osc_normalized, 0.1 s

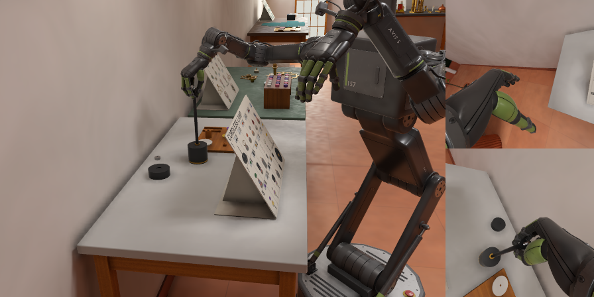R 488 -454 269, 0 0 -100, 99 -13 0, 1, tips 12 38 124, 25 55 126, 6 53 124, -10 40 63, -21 40 57. L 548 215 437, 0 0 -100, -100 0 0, 96, tips 15 12 123, 21 -106 124, 4 -106 125, -13 -107 122, -28 -104 102. Base. Camera 1267 873 708, -52 -76 -40, -82 57 -3

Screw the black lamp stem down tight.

[0.006, -0.003, 0.005, -0.013, -0.001, -0.250, 1.00, 0.000, 0.000, 0.000, 0.000, 0.000, 0.000, 0.000, 0.000, 0.000, 0.000, 0.000, 0.000, 0.000, 0.000, 0.000, 0.002, 0.002, -0.002, 0.000, 0.000, 0.000, -1.00, 0.000, 0.000, 0.000, 0.000, 0.000, 0.000, 0.000, 0.000, 0.000, 0.000, 0.000, 0.000, 0.000, 0.000, 0.000, 0.000, 0.000, 0.000]
